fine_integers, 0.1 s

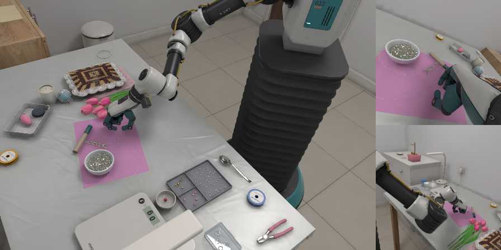R 383 -609 25, 17 -1 -99, 28 -96 5, 5, tips 17 33 106, 18 62 108, 6 43 74, -10 40 66, -21 39 59. Camera 1093 -305 817, -71 -7 -70, -17 98 8
38294,-60935,2535,30679,4450,2542,508,1747,3254,10631,1783,6223,10760,647,4300,7423,-962,4000,6571,-2132,3909,5943

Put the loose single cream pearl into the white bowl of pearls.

38366,-60971,2389,30692,4453,2347,520,1734,3191,10622,1773,6203,10747,644,4312,7446,-965,4039,6591,-2105,3928,5889
